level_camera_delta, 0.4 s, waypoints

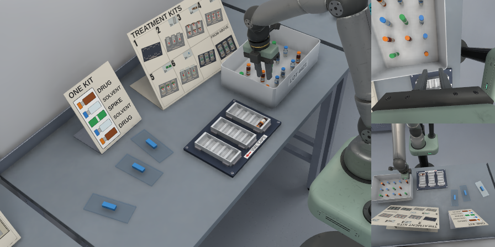R 198 1175 1342, 16 99 -6, 77 -16 -61, 28. Camera 1312, -4 72 69, 100 6 0

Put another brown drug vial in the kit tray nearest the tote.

R515519585461506548500
